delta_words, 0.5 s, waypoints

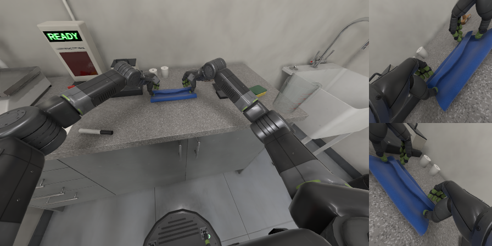R 27 381 614, -15 97 21, -56 -26 79, 36, tips 14 21 124, 21 73 125, 3 73 125, -12 74 121, -27 75 109. L -155 381 583, 6 96 25, -25 26 -93, 37, tips 15 -20 124, 21 -73 125, 4 -73 125, -12 -74 122, -28 -75 109. Camera 414, 1 74 67, 100 -2 0

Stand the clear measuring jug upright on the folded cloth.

R left 6 up 23 away 34 tipaway 8 tipleft 6 open 1t500501500i500499500m500499500r500500500l500500500 L left 6 up 23 away 32 tipaway 9 tipright 2t500500500i500501500m500501500r500500500l500501500
